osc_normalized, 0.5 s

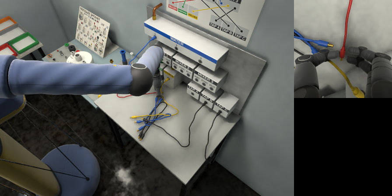R 847 -283 818, 7 -5 -100, 57 82 0, 21, tips 0 -23 158, 15 21 160, -15 21 160. Base. Camera 255 -969 1961, 35 49 -80, 76 -64 -6

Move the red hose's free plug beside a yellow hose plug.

[-0.004, 0.004, -0.055, 0.000, 0.000, 0.000, 0.72, 0.000, 0.000, 0.000, 0.000, 0.000, 0.000, 0.000, 0.000, 0.000, 0.000, 0.000, 0.000]
